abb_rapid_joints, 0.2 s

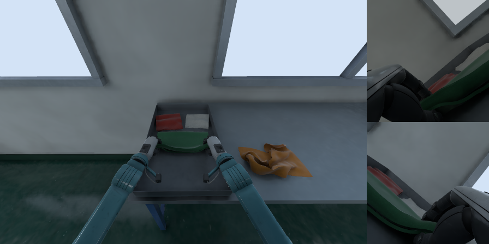R joints 13 12 -24 116 -14 -40 29, 561 -110 33, 61 16 -78, 77 11 63, 9, tips 15 32 125, 21 56 125, 4 56 126. L joints 13 12 -23 116 -13 -40 28, 560 119 33, 61 -16 -78, -77 10 -63, 8, tips 16 -32 125, 21 -55 125, 4 -55 126. Torso joints 236. Base. Head 0 40. Camera 183 0 500, 77 0 -64, 0 -100 0
T_ROB_R: MoveAbsJ [13.3,11.8,-23.9,115.6,-14.1,-40.2,28.7], vmax, fine, tool0;
T_ROB_R: g_MoveTo 9.5;
T_ROB_R: Set_thumb [15.5,31.8,124.9];
T_ROB_R: Set_index [21.3,56.3,125.5];
T_ROB_R: Set_middle [3.8,56.2,125.5];
T_ROB_L: MoveAbsJ [12.7,12.3,-22.7,116.0,-12.9,-39.9,28.0], vmax, fine, tool0;
T_ROB_L: g_MoveTo 7.6;
T_ROB_L: Set_thumb [16.0,-32.5,125.3];
T_ROB_L: Set_index [20.8,-54.6,125.4];
T_ROB_L: Set_middle [4.0,-55.4,125.7];
Set_torso [236.1];
Set_base [0.0,0.0,0.0];
Set_head [0.0,40.0];

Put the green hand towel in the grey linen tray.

T_ROB_R: MoveAbsJ [14.2,11.8,-24.1,115.5,-13.3,-41.6,28.4], vmax, fine, tool0;
T_ROB_R: g_MoveTo 14.3;
T_ROB_R: Set_thumb [14.5,33.9,123.9];
T_ROB_R: Set_index [20.7,63.2,124.4];
T_ROB_R: Set_middle [4.3,63.7,124.5];
T_ROB_L: MoveAbsJ [14.1,12.3,-23.1,115.6,-12.0,-41.7,27.6], vmax, fine, tool0;
T_ROB_L: g_MoveTo 10.5;
T_ROB_L: Set_thumb [14.9,-36.0,123.4];
T_ROB_L: Set_index [22.2,-61.3,124.4];
T_ROB_L: Set_middle [4.0,-61.8,124.7];
